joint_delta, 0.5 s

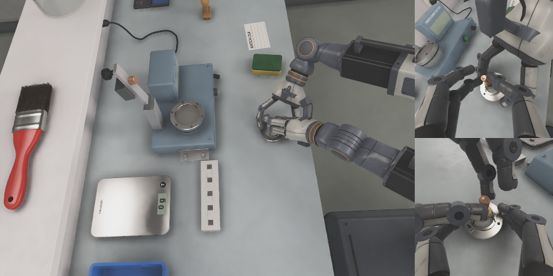R joints 38 75 101 51 -82 -19, 558 -323 21, 44 63 -63, 85 -52 8, 62, tips 0 -44 145, 12 32 146, -12 40 147. L joints -42 80 94 14 -26 41, 555 -321 75, 53 -62 -58, -85 -32 -42, 12, tips 0 13 146, 12 -23 146, -12 -8 147. Torso joints 681. Camera 672 145 889, 8 -46 -88, -99 2 -10

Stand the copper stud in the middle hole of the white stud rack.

R500500500500500500485t500503500i500500500m500493499 L508522497482479522488t500494498i500500500m500511496
